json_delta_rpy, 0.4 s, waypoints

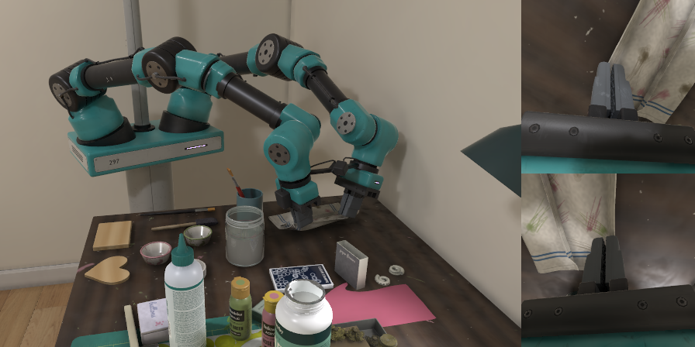R 806 69 801, 3 25 -97, 100 -8 1, 2. L 835 182 802, 4 -39 -92, -100 -2 -3, 2. Camera 1478 -510 1258, -77 53 -37, 56 83 1

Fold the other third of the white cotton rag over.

{"right": {"position": {"x": -35.9, "y": 7.1, "z": 32.0}, "rotation": {"roll": -1.2, "pitch": -6.3, "yaw": 0.0}, "grip": 0.00}, "left": {"position": {"x": -37.0, "y": 9.3, "z": 32.6}, "rotation": {"roll": -2.7, "pitch": -12.7, "yaw": 0.2}, "grip": 0.00}}
